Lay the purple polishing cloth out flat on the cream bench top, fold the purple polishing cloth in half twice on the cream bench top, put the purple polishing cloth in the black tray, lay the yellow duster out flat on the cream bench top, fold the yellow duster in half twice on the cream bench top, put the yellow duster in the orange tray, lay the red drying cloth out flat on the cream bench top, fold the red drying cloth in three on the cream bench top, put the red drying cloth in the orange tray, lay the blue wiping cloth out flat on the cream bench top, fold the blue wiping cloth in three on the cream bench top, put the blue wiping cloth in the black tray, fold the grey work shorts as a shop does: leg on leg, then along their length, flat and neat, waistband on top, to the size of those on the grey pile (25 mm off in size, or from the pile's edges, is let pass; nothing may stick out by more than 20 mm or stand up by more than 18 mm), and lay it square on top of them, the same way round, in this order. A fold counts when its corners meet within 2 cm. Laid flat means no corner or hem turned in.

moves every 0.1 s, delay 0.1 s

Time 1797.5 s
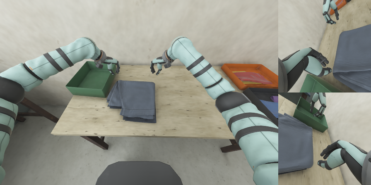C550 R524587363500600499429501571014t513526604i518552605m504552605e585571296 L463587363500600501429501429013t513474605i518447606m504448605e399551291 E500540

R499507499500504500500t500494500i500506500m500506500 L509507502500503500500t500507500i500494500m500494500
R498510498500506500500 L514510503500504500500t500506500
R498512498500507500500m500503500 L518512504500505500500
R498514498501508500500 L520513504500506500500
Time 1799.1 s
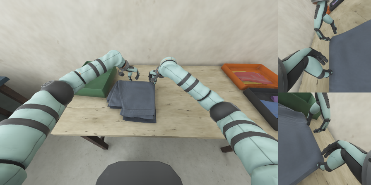C550 R521607362500600500462500592025t512520604i518558605m503559605e583582291 L491608370500600500412500453026t513480605i518441606m504442606e428564301 E500540

R500512499 L499512498
R500510499 L500510498
R500507499 L501507498
R500504499
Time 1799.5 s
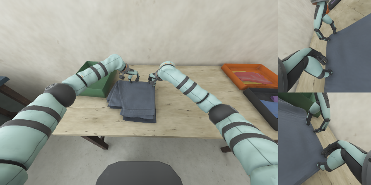C550 R521612362500600500462500593025t512520604i518558605m504559605e583585290 L491613370500600500412500453026t513480605i518441606m504442606e428566300 E500540

L500502499
Ri499501500
Li500500499
hold
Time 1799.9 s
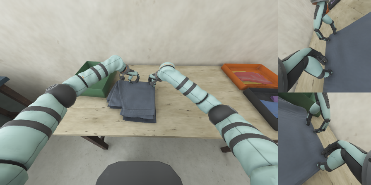C550 R521613362500600500462500593026t512520604i517559605m504558605e583585290 L491614370500600501412500453025t513480605i518442605m504442606e429567300 E500540

R500501499i500501500m500501500
R500502499 L500502499i500499500
R500503499 L500503499
R500504499m500501501 L500504499
L500504499
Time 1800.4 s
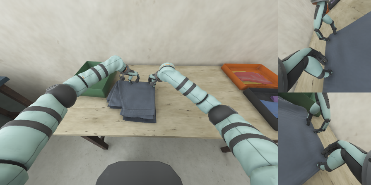C550 R521614362500600500462500592026t512520604i517559605m504559605e583585290 L491614370500600501412500453026t513480605i518441605m504442606e429567300 E500540

R500502500
R500503500i500499500 L500503499
Lm499499500
R500503499 L499503499i500500501
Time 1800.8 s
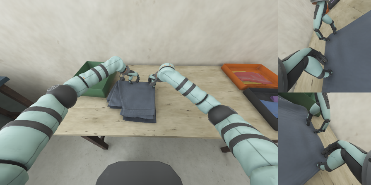C550 R521615362500600500462500592026t512520604i517559605m504559605e582586290 L491615370500600501412500453026t513480604i518441605m504441606e429568300 E500540

Lt500501500
R501503500t500499501 L500503499
R501503500 Li500501500m500500499
hold
Rt501500500m499501501
Lm501501500
R500500500 L499500499
R501493500m500502501 L499492498
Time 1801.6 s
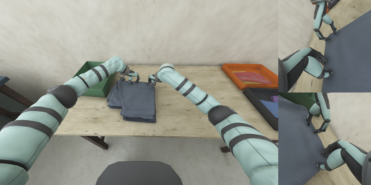C550 R521615362500600500462500592026t513520605i517558605m503558605e582586290 L491615370500600501412501453026t513480604i517441606m503441604e429568300 E500540

R501485499499501500500 L498484498i501501499
R500482499 L498480498
R500483499m500500499 L499482498m500500501
Rm500499499 L500490498i500499500
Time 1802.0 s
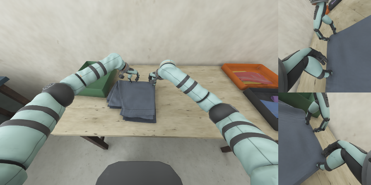C550 R522609362500600499463501593027t513520605i517558605m503560606e583583291 L490609369500600501412500453026t512480604i518442605m504442605e427565300 E500540

R500498499
hold
hold
R498500500500497500500 L496500499500498500500
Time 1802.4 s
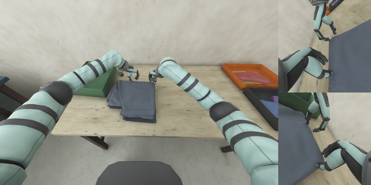C550 R522607362500600499463501593026t513520605i517558605m503559605e583582292 L490607369500600501412500453027t512481604i518441605m504441606e426564301 E500540

R495500501500493500500 L491500499500496500500
R492500502501490500500 L487500499500495500500
R490500503501487500500 L484500499500494500500
R489500503500485500500 L482500500500493500500
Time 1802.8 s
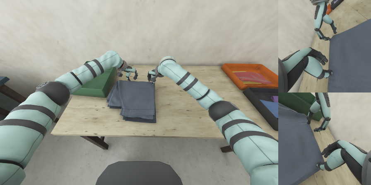C550 R520607363500600500454501589026t513520605i517558605m503559605e582581293 L487607369500600500414500449027t512481604i518441605m504441606e423564300 E500540

R489501504500485500500 L481499501500493500500
R489501504500485500500 L481499500500493500500
R489501503500485500500 L482500499500493500500
R489500503501486500500 L482500500500493500500
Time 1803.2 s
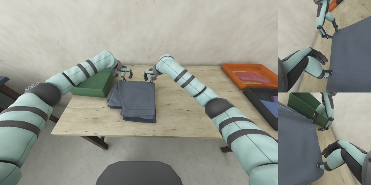C550 R515607365501600499435501576026t513520605i517558605m503559605e577579295 L479606370500600501420500440027t512481604i518441605m504441606e416563298 E500540

R490500503501486500500 L483499500500494500500
R490501503500485500500 L483499500500494500500
R490501503500486501500 L484501500499493501500
R494506502500492500500 L491507498
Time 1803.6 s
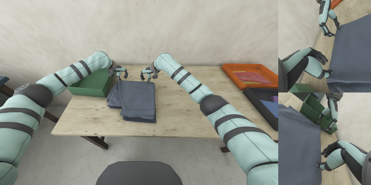C550 R510607367501600500419501559026t513520605i517558605m503559605e572577297 L471606370500600501427501432027t512481604i518441605m504441606e410562296 E500540

R499511501 L497511498500499500500
R501513500 L500513499
R501512499 L501512499
R500510499 L500510499
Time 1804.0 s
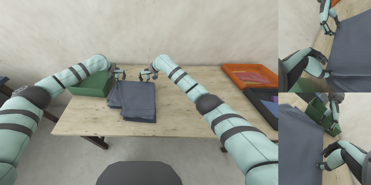C550 R508611368501600500415501553026t513520605i517558605m503559605e569578297 L468610370500600500429500429027t512481604i518441605m504441606e409564295 E500540

R500507499 L499508499
R500504498
hold
R500501499
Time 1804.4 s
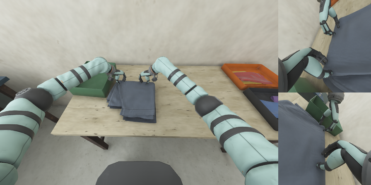C550 R508614368501600500415501553026t513520605i517558605m503559605e568579297 L468613370500600500429500429027t512481604i518441605m504441606e410566294 E500540

Ri501501500
R500501499
R500502499 L501502499
R500503499 L501504499
R501504499 L500504499
